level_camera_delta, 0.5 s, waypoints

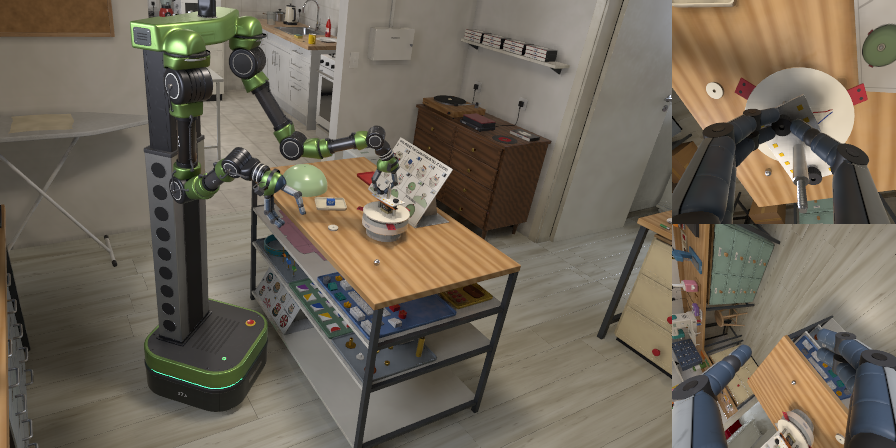R -75 766 1480, 56 78 -29, -75 62 22, 72, tips 0 -45 145, 12 44 147, -12 44 147. L 273 909 2056, -7 100 -1, 100 7 6, 13, tips 0 15 144, 12 -13 145, -12 -16 146. Base. Camera 1093, 4 47 88, 100 -9 0

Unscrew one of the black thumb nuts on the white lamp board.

R499500500500499500501t500500500i500500500m500500500 L498499501500366500487t500481491i500514495m500515494 B500500499
